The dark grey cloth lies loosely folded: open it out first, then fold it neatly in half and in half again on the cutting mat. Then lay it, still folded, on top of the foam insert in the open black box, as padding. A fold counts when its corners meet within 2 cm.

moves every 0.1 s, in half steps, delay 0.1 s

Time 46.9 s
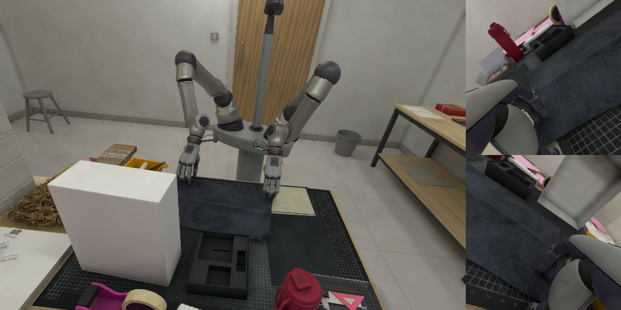C530 R463660466499600496471496404050t516518637i525584638m505585638r485585634 L545660450499600497509504600050t516482637i526415638m505415638r485415634

hold
L500500500
R500504500 L500504500
R500510500 L500510500
R500512500 L500512500
R500510500 L500512500
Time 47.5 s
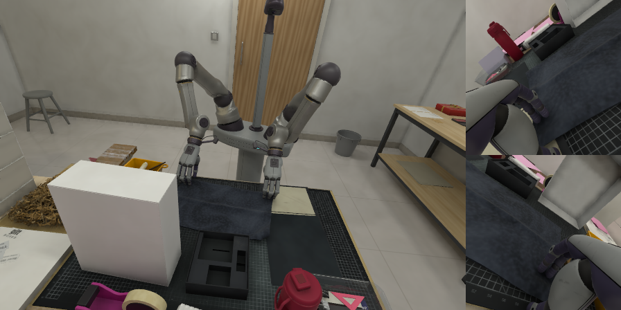C530 R463661466499600496471496404050t516518637i525584638m506585637r485585634 L545661450499600497509504600050t516482637i526415638m505415638r485415634

R500500500 L500498500
hold
L500498500
hold
hold
Rm500500501
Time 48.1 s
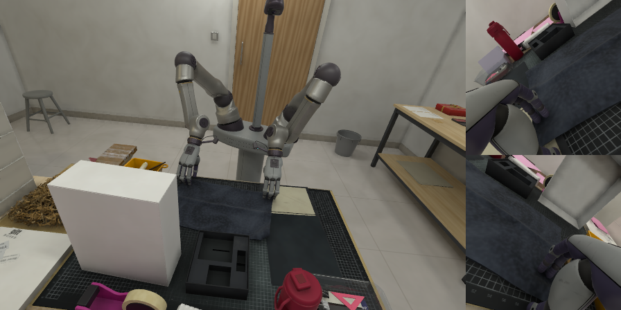C530 R463661466499600496471496404050t516518637i525584638m505585638r485585634 L545661450499600497509504600050t516482637i526415638m505415637r485415634

hold
L500506500
L500510500
Rm500501500 L500512500
L500500500
hold
R500500500 Lm500499501
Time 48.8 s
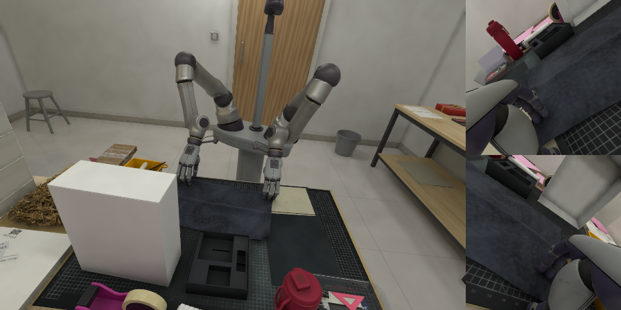C530 R463661466499600496471496404050t516518637i525584638m505585638r485585634 L545662450499600497509503600050t516482637i526415638m505416637r485415634

hold
Rm500501500
hold
Rt500505500i500495500m500495500r500495500 L499502499499500499500t500495500i500505500m500505500r500505500
R499502496 L499502496
R499502493503500500500i500495500m500495500r500495500 L500502494i499505500m500505500r500505500
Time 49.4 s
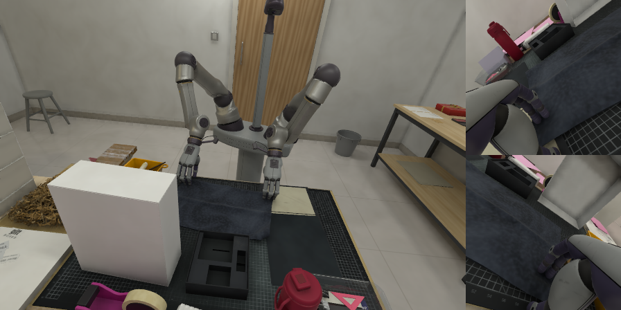C530 R463661465499600496471495404046t516520637i525582638m505583638r485583634 L545662449500600496509504599047t516481637i525418638m506418638r485417634

R499502493t500504500i500495500m500495500r500495500 L501502493t500496500i499505500m500505500r500505500
R499502493500500500500t500504500i500496500m500495500r500495500 L500502492t500496500i499505500m500505500r500505500
R499502496t500504500i500496500m500495500r500495500 L499502493497500500500t500496500i499506500m500505500r500505500
R499502496499500501500t500504500i500496500m500495500r500495500 L500502494t500496500i499506500m500505500r500505500
R499502493t500504500i500496500m500495500r500495500 L500502494t500495500i499506500m500505500r500505500
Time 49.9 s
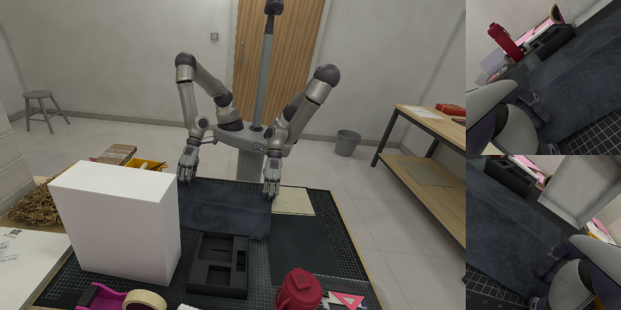C530 R463661464499600496471496404033t517526637i525575638m506576638r486575634 L545662448500600495509505599034t516476637i524426638m506426638r486425634

R499502493t500504500i500496500m500495500r500495500 L500502492t500495500i499506500m500505500r500505500
R499500496499500499500t500505500i500496500m500495500r500495500 L499502493t500495500i499506500m500505500r500505500
R499500493t500505500i500496500m500495500r500495500 L499502493t500495500i499506500m500505500r500505500
R497500492504500499500t500505500i500496500m500495500r500495500 L499500493503500500500t500494500i499506500m500505500r500505500
R499500493507500499500t500505500i500496500m500495500r500495500 L500500492506500500500t500494500i499506500m500504501r500505500
